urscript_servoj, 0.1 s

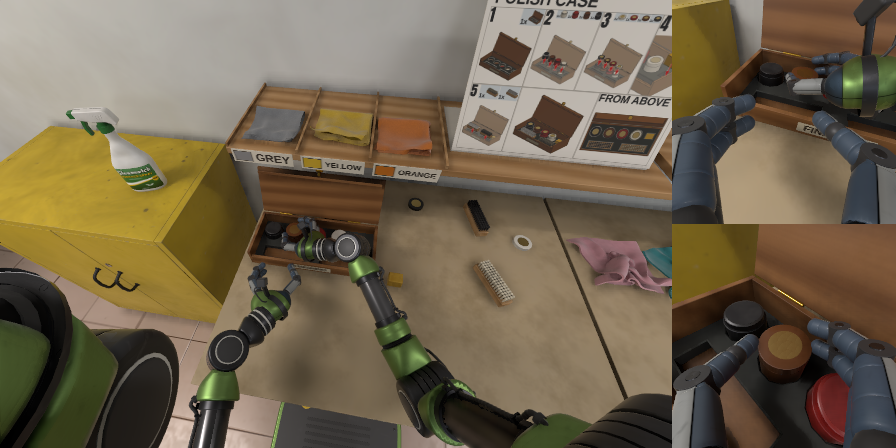R joints -33 10 93 55 -64 38, 559 206 858, 68 61 -39, 71 -69 16, 49, tips 0 -33 146, 12 31 147, -12 34 147. L joints 9 -46 138 65 -41 33, 403 214 890, 92 21 -33, 22 -98 1, 56, tips 0 37 145, 12 -36 147, -12 -36 147. Torso joints 534. Base. Camera 104 11 1531, 59 9 -80, 14 -99 0
servoj([-0.5699, 0.1803, 1.6270, 0.9540, -1.1147, 0.6694]) # right
rq_move(157) # right
set_thumb([0.000, -0.033, 0.146]) # right
set_index([0.012, 0.031, 0.147]) # right
set_middle([-0.012, 0.034, 0.147]) # right
servoj([0.1553, -0.7974, 2.4071, 1.1377, -0.7144, 0.5834]) # left
rq_move(142) # left
set_thumb([0.000, 0.037, 0.145]) # left
set_index([0.012, -0.036, 0.147]) # left
set_middle([-0.012, -0.036, 0.147]) # left
set_torso([0.534])
set_base([0.000, 0.000, 0.0000])

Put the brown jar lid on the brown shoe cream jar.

servoj([-0.5689, 0.1787, 1.6221, 0.9564, -1.1126, 0.6637]) # right
rq_move(162) # right
set_thumb([0.000, -0.031, 0.145]) # right
set_middle([-0.012, 0.031, 0.147]) # right
set_index([0.012, -0.035, 0.146]) # left
set_middle([-0.012, -0.037, 0.146]) # left
set_base([0.000, 0.000, -0.0001])
